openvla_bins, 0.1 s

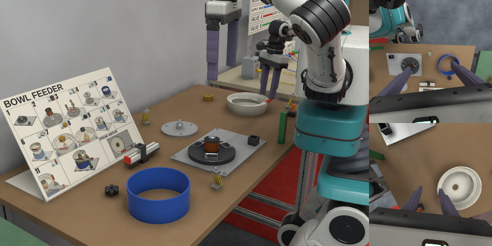R 333 -117 1644, -10 93 34, -44 -35 83, 52. L 95 -139 1030, 0 92 39, -42 36 -84, 128. Base. Camera 640, 0 -92 -39

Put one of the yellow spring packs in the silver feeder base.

142 123 140 129 141 131 103 128 128 128 128 128 128 255 128 128 128
